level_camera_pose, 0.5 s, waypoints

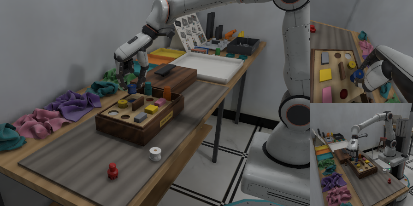R -86 395 960, 1 100 0, -95 1 -31, 17, tips 22 39 176, 22 92 178, 10 64 89, -15 61 80, -31 59 73. Camera 536, 0 44 90, 100 -1 0
R479599490501600500405501469017t500500500i500500500m500500500r500500500l500500500

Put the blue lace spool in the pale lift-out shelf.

R478606491500600501405501470002t501508498i500494499r500501500l501499501
